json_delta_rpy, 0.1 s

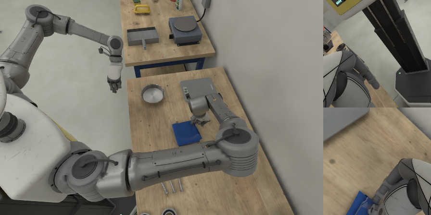R 586 -333 934, -28 23 -93, 72 -59 -37, 0, tips 17 41 133, 18 59 134, 7 48 67, -11 46 60. L 472 120 1049, -3 -2 -100, 86 50 -4, 25, tips 14 -22 134, 17 -79 136, 7 -47 80, -11 -43 71. Camera 140 -428 1807, 42 30 -86, 58 -82 0

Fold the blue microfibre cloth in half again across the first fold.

{"right": {"position": {"x": -0.8, "y": 1.1, "z": 4.0}, "thumb": {"thumb_x": 0.0, "thumb_y": 1.0, "thumb_z": -0.6}}}
